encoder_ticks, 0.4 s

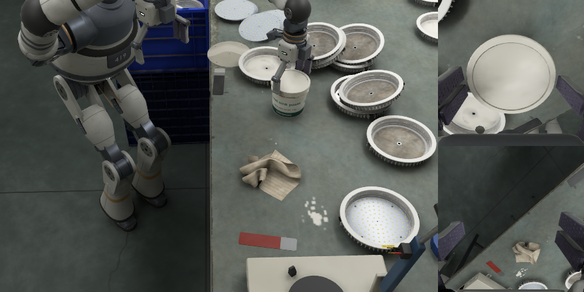R joints 162 18 83 75 130 108 -120, 398 -78 1039, 0 0 -100, 0 100 0, 120. L joints 153 13 22 55 -27 -77 13, 562 241 849, 0 0 -100, 5 -100 0, 120. Torso joints 346. Camera 1235 -724 1761, -50 50 -71, 72 70 -2
3890,2256,2996,2899,3528,3278,688,120,3793,2198,2304,2676,1746,1177,2200,120,346

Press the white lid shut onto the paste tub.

3890,2256,2996,2898,3528,3278,688,120,3805,2192,2306,2645,1753,1137,2191,80,346
